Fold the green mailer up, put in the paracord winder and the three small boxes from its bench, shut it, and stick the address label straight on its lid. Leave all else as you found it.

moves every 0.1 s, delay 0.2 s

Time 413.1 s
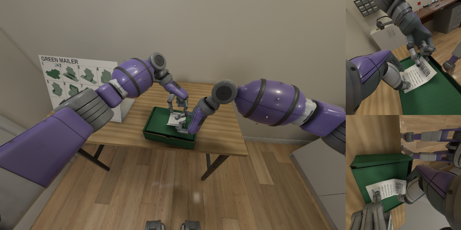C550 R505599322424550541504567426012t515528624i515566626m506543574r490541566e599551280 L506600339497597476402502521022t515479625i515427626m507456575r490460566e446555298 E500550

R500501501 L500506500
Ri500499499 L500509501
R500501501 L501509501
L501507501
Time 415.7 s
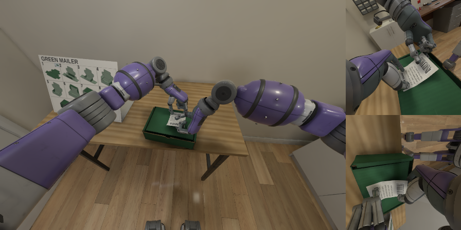C550 R505599322424550541504567426011t515528624i515565625m506543574r490541566e599552280 L506604340497597476402502521021t512478624i515427626m507456575r490460566e447556297 E500550

L497497490t503501500
L497498489498500500500
L497499490497500500500
L498502490497500501500
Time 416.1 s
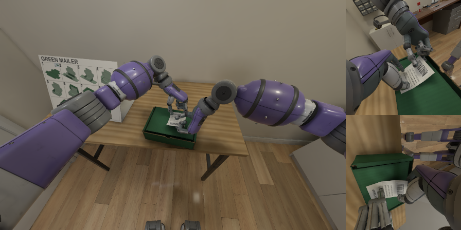C550 R505599322424550541504567426011t515528624i515565625m506543574r490541566e599552280 L505602337497597474402502521022t514479624i515427626m507456575r490460566e444556297 E500550

L498503490497500501500
L498503489
L498504492498500500500
L499507496
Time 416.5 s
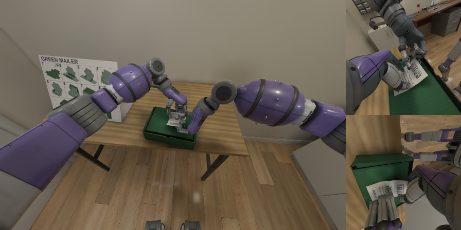C550 R505599322424550541504567426011t515528624i515565625m506543574r490541566e599552280 L504602332496595470402502521022t515479624i515427626m507456575r490460566e441558296 E500550

L500507499
L500506500
L500504500
L500505500
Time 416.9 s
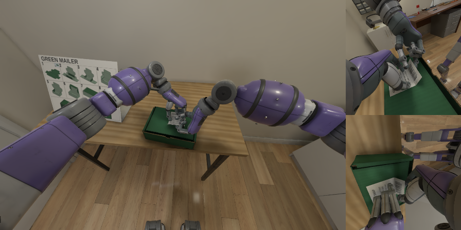C550 R505599322424550541504567426011t515528624i515565625m506543574r490541566e599552280 L504604331496595469402503521022t515479624i515427626m507456575r490460566e439560295 E500550

L500506500
hold
hold
hold
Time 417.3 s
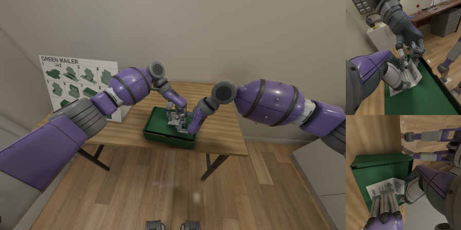C550 R505599322424550541504567426011t515528624i515565625m506543574r490541566e599552280 L504605331496595470402502521022t516479624i515427626m507456575r490460566e440560295 E500550

Lt498500500
hold
Lt497500500
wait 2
R500500500
R500500498
R499500497 Lt496499501
R499500497
R499500497
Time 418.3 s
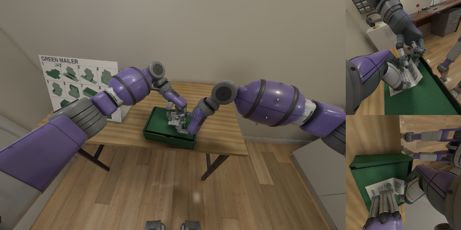C550 R505599321424550541504567426011t515528624i515565625m506543574r490541566e599552280 L504605331495595470402502521022t516479624i515427626m507456575r490460566e440560295 E500550

R499500496 Lt496499500
R499499496e501496500
R500499497
R500499497
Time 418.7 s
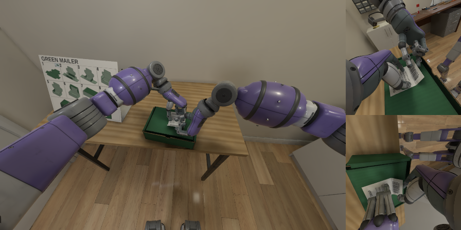C550 R505599320424550541504567426011t515528624i515565625m506543574r490541566e600552279 L504604331495595470402502521022t516479625i515427626m507456575r490460566e440560295 E500550

R500500496
R500499496 Lt495500499
R501498497
R500498497
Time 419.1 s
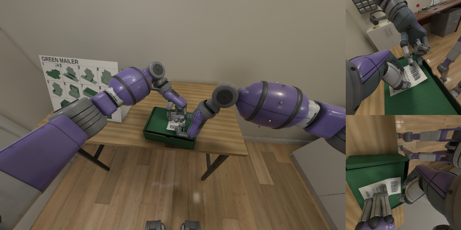C550 R505599318424550541504567426011t515528624i515565625m506543574r490541566e600551279 L504605331495595470402502521022t516479625i515427626m507456575r490460566e440560295 E500550

R500499497
R500500498
hold
hold
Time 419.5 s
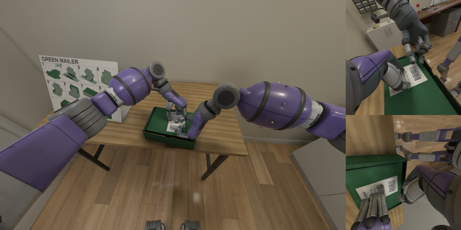C550 R505598317424550541504567426011t515528624i515565625m506543574r490541566e601551278 L504605331495595469402502521022t515479624i515427626m507456575r490460566e440560295 E500550

R502499500 L499505500t495499500
R507494498499501499500 L499503500
R513488496499503497500 L500500500
R516485495499503496500 L500497500
R517485495499504497500 L500495500
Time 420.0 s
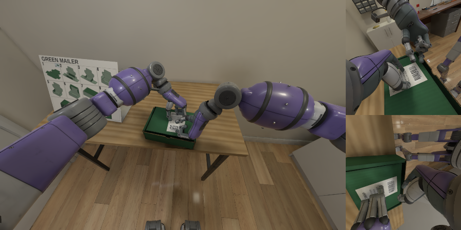C550 R506597316424551541504567426011t515528624i515565625m506543574r490541566e602550278 L504605331495595469402502521022t515478624i515427626m507456575r490460566e440560295 E500550

R517486496498504496500 L500495497502500499500t501500500
R517487497498504496500 L499496494503500499500t503501500
R517488498498504496500 L499498492504500499500t504501500
R518488499498505496500 L499498492504500499500
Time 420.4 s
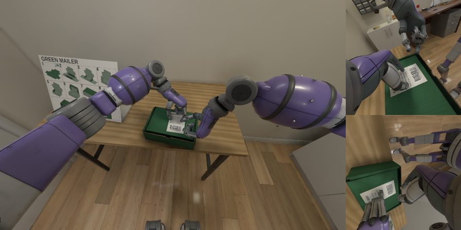C550 R513591314430555545503565424011t515528624i515565625m506543574r490541566e607545274 L504603330496595470402502521021t511478624i515427626m507456575r490460566e439560295 E500550

R518487500498505495500 L499498492504500499500
R517487499498505495500 L499497492504500499500
R517487499498505495500 L499497492504500499500
R516489499498504496500 L499498492504500499500
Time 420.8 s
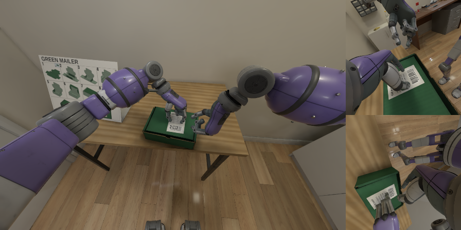C550 R521586313436561547502563422011t515528624i515565625m506543574r490541566e610542271 L503602327497597476402502521022t515479624i515427626m507456575r490460566e433561293 E500550

R510494500498503497500 L500499495502500499500
L500500498
R500500501 L500500500
Re501496500
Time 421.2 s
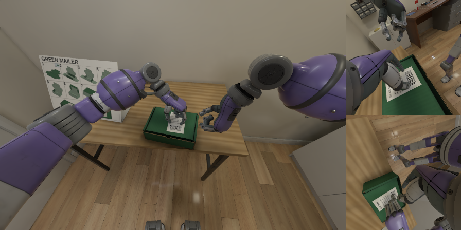C550 R527582313443565549501561421011t515528624i515565625m506543574r490541566e612538269 L503601325498598481402502521022t515479624i515427626m507456575r490460566e429562291 E500550

hold
hold
R507497500500501499500t500496500i500504500 L500502497502500500500
R515494502499503497500t500491500i500510500 L499503495503500499500
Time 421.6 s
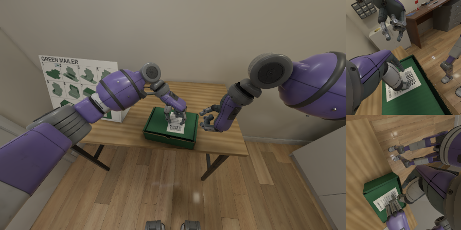C550 R527582313443566550501561421011t515528624i515565625m506543574r490541566e612537270 L503601325499598481402503521022t515479624i515427626m507456575r490460566e429562291 E500550

R519491503498504496500t500486500i500514500 L498504493504500499500e489501496
R518491503498504496500t500483500i500517500 L499504494504500499500
R518492504499504496500t500482500i500517500 L499504493504500499500
R518493503499504496500t500482500i500517500 L499504494503500499500
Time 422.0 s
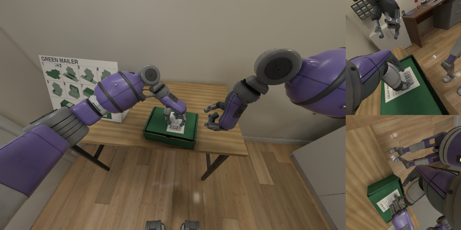C550 R532580314447568550500560420024t515520624i515575625m506543574r490541566e613536268 L503602323499599484402503521022t515479624i515427626m507456575r490460566e426563290 E500550

R517493503498504497500t500482500i500514500 L499504496502500499500
R515493503498504497500t500485498i500514498 L500504499501500500500
R515494503499503497500 L500504500
R515494502499503497500t500497499 L500504500
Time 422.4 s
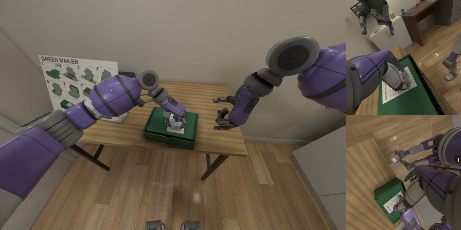C550 R539576315453572552499558419059t515496625i515597625m506543574r490541566e615534265 L502604321500599489402503521022t515479624i515427626m507456575r490460566e423564288 E500550

R512495502499503497500
R509496502 L500502500
R507497502499502498500 L500503500
R506497502 L500504500
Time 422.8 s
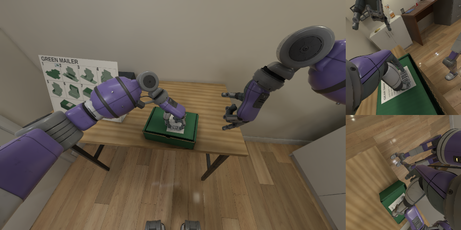C550 R546574316459574553497557418072t515488623i515606623m506543574r490541566e616532264 L502605321500599489402502521022t515479624i515427626m507456575r490460566e423565288 E500550

R504498501
Lt500499501
hold
L500505500
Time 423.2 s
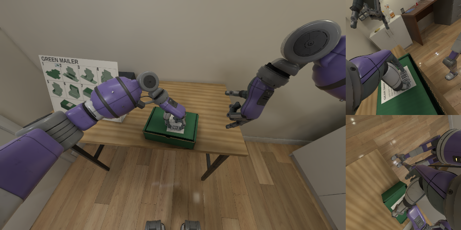C550 R548573317461575553497556417072t515488623i515606623m506543574r490541566e617532263 L503605321500599490402502521022t515479624i515427626m507456575r490460566e424565288 E500550

L500505500
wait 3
L500501499t499500500
L500497499
L500494500
L500491500
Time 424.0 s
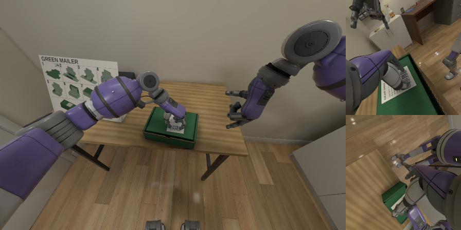C550 R548573317461576553497556417072t515488623i515606623m506543574r490541566e617532263 L503605321499599490402502521022t515479625i515427626m507456575r490460566e424564288 E500550

hold
hold
hold
L501499506t500496500i500503500
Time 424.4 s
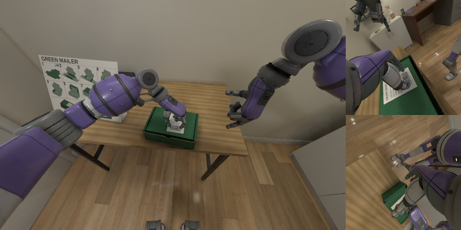C550 R548573317461575553497556417072t515488623i515606623m506543574r490541566e617532263 L503602321500599489402502521022t515479625i515427626m507456575r490460566e423564288 E500550

L502498512t500491500i500509500
L503497515t500487500i501513500
L503497514t501488497i502512497m500500499r500500499
L503497514t500499499i500503499m499500500r500500499
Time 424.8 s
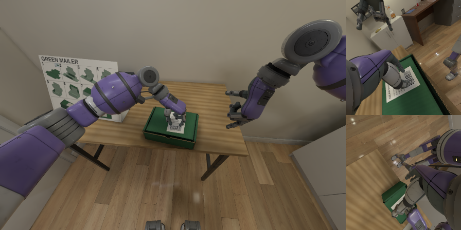C550 R548573317461576553497556417072t515488623i515606623m506543574r490541566e617532263 L503602324500599489402503521013t515473625i515433626m507456575r490460566e425563289 E500550

L503497514t500499500i500501500r500500501
L502500515t501486496i502514496m500500498r500500499
L503502515t500501501i500499501m500501500r500500501
L503504515t500499500i499500500r499500500
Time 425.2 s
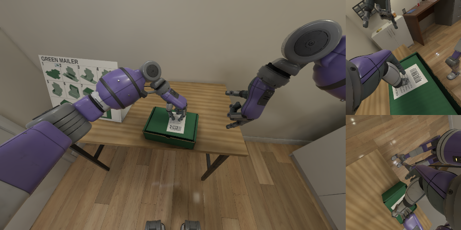C550 R548573317461576553497556417072t515488623i515606623m506543574r490541566e617532263 L504601330500599489402503521003t515466624i516441625m506456574r490460566e429561292 E500550

L503504515t501487495i502511495m500500498r500500498
L502504515t500502501i500498501m500499500r501500500
L502504514r500500501
L502506509i499494502
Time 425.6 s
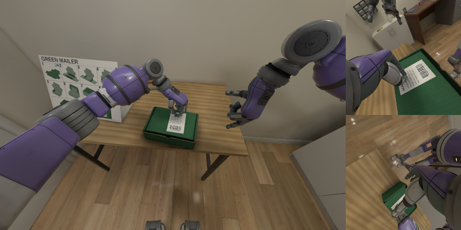C550 R548573317461576553497556417072t515488623i515606623m506543574r490541566e617532263 L505602336500599489402503521000t515459622i517448623m506457573r490460565e435560294 E500550

L501507503
L500506500
L500504500
L500504500
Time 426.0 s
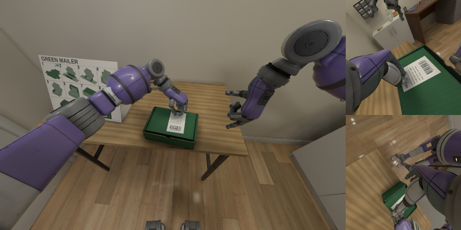C550 R548573317461576553497556417072t515488623i515606623m506543574r490541566e617532263 L506604339500599489402503521001t515465624i516442625m506456574r490460566e439559295 E500550

L500505500
Lm500501500
hold
Lt499501500
L501505499
hold
Lt499501500
hold
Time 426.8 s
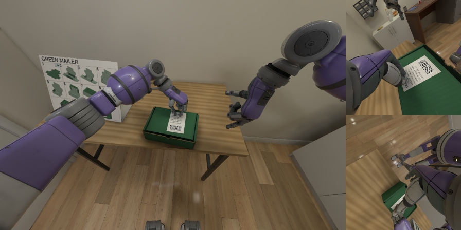C550 R548573317461576553497556417072t515488623i515606623m506543574r490541566e617532263 L506605340500599490402502521001t516465624i516442625m506457574r490460566e439560295 E500550

hold
L500503500
L500500500
L500497500t499501501
L500495499
L499494495t500499500
L498496491
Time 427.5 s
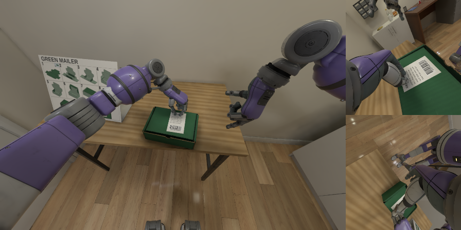C550 R548573317461576553497556417072t515488623i515606623m506543574r490541566e617532263 L506604339500599489402502521002t515467625i516442625m506457574r490460566e439559295 E500550

L498497489e488500497
L498498489
L498500489
L497503488
